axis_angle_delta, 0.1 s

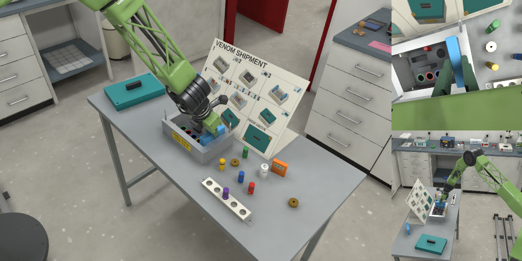R 1011 -190 89, 38 16 -91, 40 -92 0, 21. Base. Camera 721 -900 818, 22 70 -68, 95 -31 -1

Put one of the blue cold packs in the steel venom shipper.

position: 0.0 0.0 -1.2; rotation: -0.44 -0.86 -0.26 0.1; gripper: 0.0
base: 0.0 0.0 0.0
